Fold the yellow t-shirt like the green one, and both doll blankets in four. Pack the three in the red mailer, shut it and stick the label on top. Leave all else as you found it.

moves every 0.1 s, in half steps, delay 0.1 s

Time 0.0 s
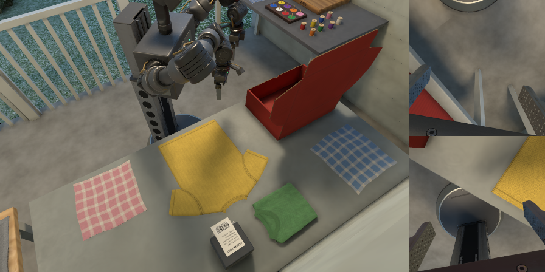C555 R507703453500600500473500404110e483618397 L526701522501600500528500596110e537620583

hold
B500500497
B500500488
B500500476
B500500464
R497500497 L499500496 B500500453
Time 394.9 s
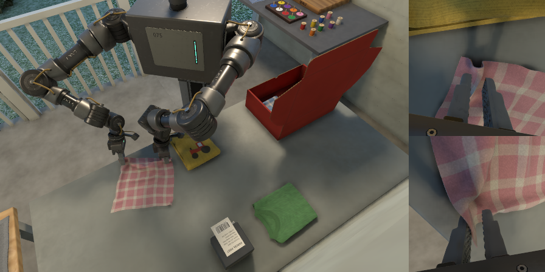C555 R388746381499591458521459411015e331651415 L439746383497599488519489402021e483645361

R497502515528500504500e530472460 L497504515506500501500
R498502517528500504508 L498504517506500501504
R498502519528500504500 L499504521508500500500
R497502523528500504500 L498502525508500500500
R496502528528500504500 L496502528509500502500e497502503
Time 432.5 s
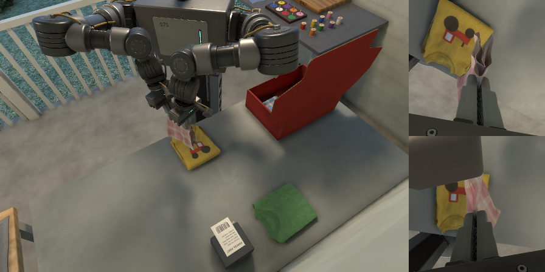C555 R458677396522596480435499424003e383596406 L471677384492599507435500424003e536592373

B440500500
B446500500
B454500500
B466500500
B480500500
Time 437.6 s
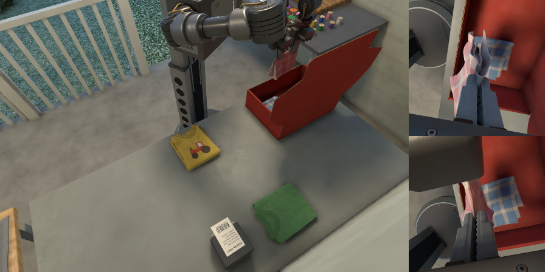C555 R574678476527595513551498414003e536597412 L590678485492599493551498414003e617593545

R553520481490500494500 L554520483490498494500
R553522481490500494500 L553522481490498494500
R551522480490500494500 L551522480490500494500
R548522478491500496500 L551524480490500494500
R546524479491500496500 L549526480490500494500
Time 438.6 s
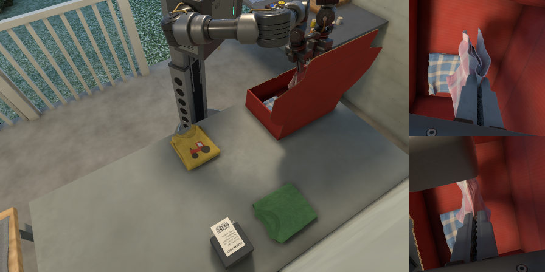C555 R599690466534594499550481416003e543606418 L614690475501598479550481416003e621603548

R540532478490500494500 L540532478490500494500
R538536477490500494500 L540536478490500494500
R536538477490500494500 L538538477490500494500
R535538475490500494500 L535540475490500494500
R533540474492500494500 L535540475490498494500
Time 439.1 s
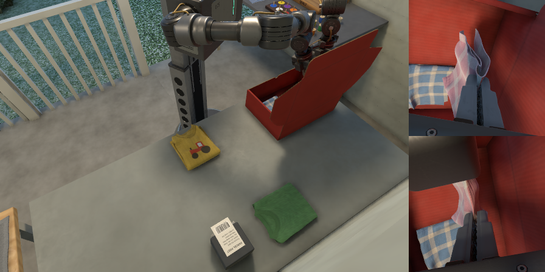C555 R608699460538592492549472418003e546611422 L623699469505596471549473417003e623611547

R533542474492500494500 L533542476490498494500
R531544474490500494500 L533544476490500494500
R529542477491500496500 L531542476490500494500
R524536480493500496500 L524536480493500496500
R517526484495500497500 L517526486493500497500e501520496
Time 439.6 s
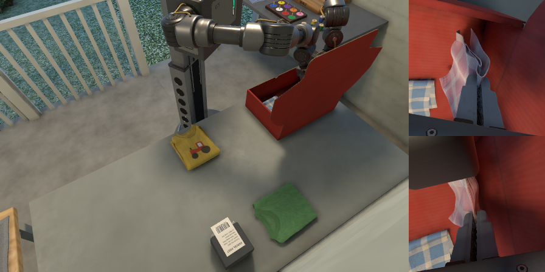C555 R617709454542589485548464420003e549619425 L632710463509593464548465420003e624621546

R506514490 L508514492e499504496
R501504498 Le500500498
hold
hold
L500500500
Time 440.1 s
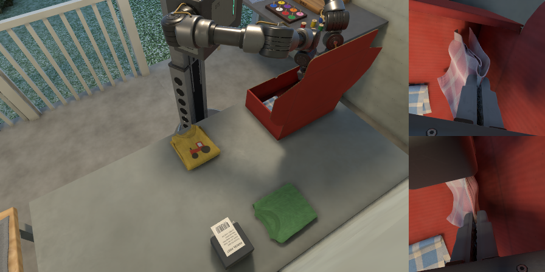C555 R618712453543589484548462421003e549622426 L633712461509592462547463420003e624623545

hold
hold
hold
hold
hold
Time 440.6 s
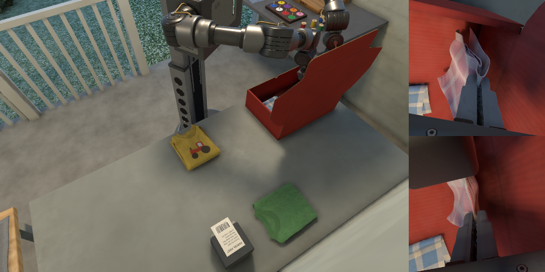C555 R618712453543589484548462421003e549622426 L633712461509592462547463420003e624623545

hold
hold
hold
hold
hold
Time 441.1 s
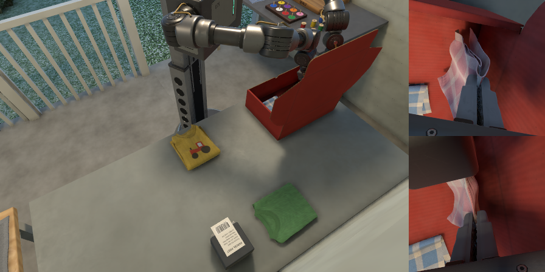C555 R618712453543589484548462421003e549622426 L633712461509592462547463420003e624623545

hold
hold
hold
hold
L500502500
R500504498 L500506500
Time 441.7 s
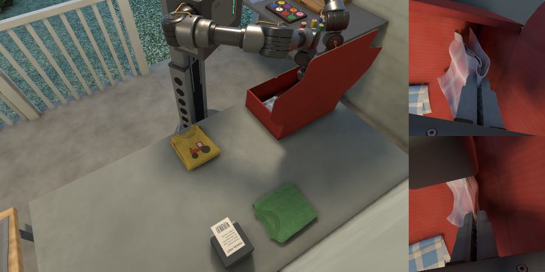C555 R618712453543589484548462421003e549622426 L633712461509592462547463420003e624623545

R500510498 L500510500
R500514498 L501510498
R500514498 L501512498
R500512500 L502512500
R500512500 L502512500
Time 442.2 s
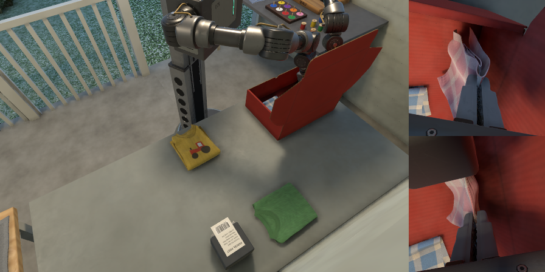C555 R618715452543589484548462421003e550624426 L633715461509592462547463420003e624625544

R500512500 L502510500
R500512498e503502505 L500512500
R500512498498500499500 L500512500
R500510498 L500512500500498498500
R500510500 L500512500
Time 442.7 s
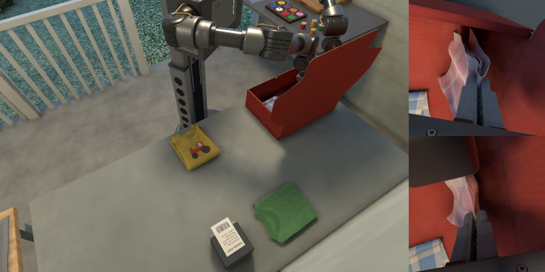C555 R618718452543588483548462421003e550626427 L634718461509592462547463420003e624627543

R500512500 L500512500
R498512500 L500512500
R497512503 L499510502500500500500
R497510505502500501500 L497510505
R496510507 L497510507502500501500
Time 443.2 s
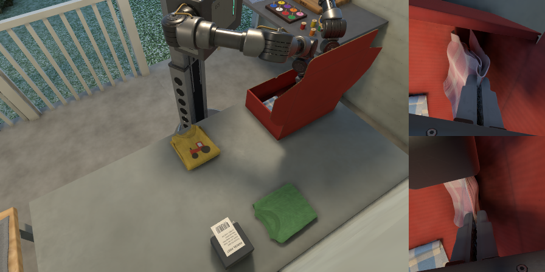C555 R618721452544588483548461421003e550628427 L633721461510592462548462421003e624629543

R496508507 L496510509
R494508510 L496508509
R494506510 L494506510
R492506510502500501500 L494506510
R494506510 L494506512
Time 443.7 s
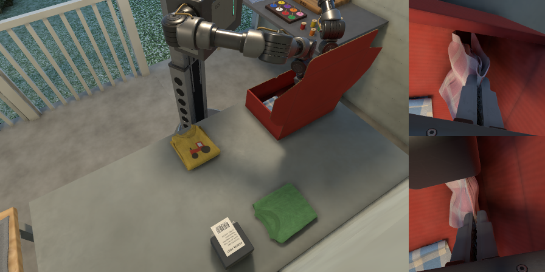C555 R617723454543589484548463421003e550630427 L632723463509593463548464420003e624630544

R494506510 L496504509502500500500
R494506510 L494504510502500501500
R492506510 L494506510
R494506510502500501500 L494506512
R494506510 L494506510502500500500
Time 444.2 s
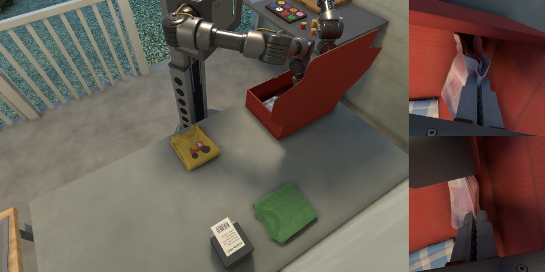C555 R616725457542589485548464420003e551631428 L631725466508593464548465420003e624631545

R494504508 L494504510
R494506510 L494506510
R494506510502500501500 L494506510502500501500
R494506510 L494506512
R494506510502500501500 L494506510503500503500
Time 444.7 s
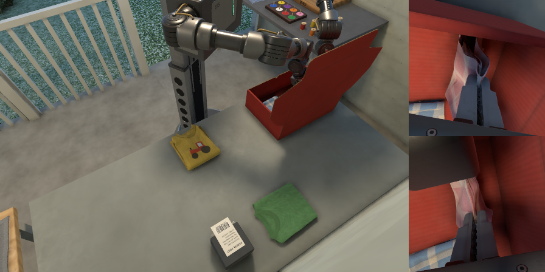C555 R614726459541590487548466419003e551632429 L629726468508594466548466419003e625632547

R494508510502500501500 L494508510
R492506510505500503500 L496506509504500501500
R494506510 L494506512504500501500
R494506510505500503500 L494506510504500501500
R494506510 L494508510502500501500
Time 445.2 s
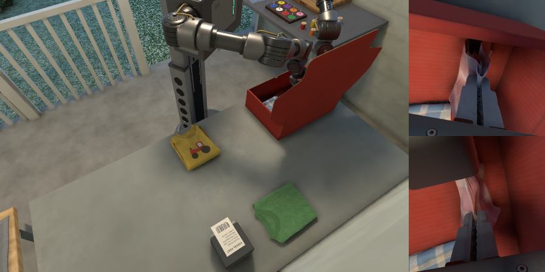C555 R613728462540591489549469419003e551633429 L628728470506595469549470418003e625632547

R494506510504500501500 L494508510502500501500
R492506510502500501500 L494506512505500503500
R492506510503500503500 L494506512
R492506510503500503500 L494506510504500501500
R494508510504500501500 L494508510504498501500
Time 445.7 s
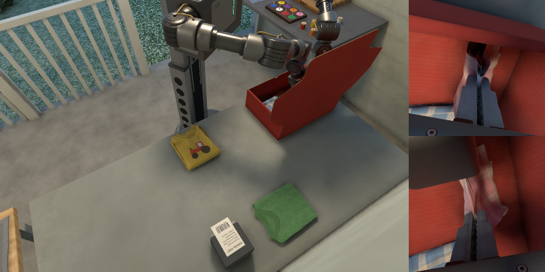C555 R611729464538592492550472418003e551635429 L627730473505596471549473417003e625633547

R494508510504500501500 L494506510
R494508510504500501500 L494506510503500503500
R494506510503500503500e501498504 L494506510503500503500e500494500
R492506510503500503500 L494508512505500503500
R494506510502500501500 L494506510
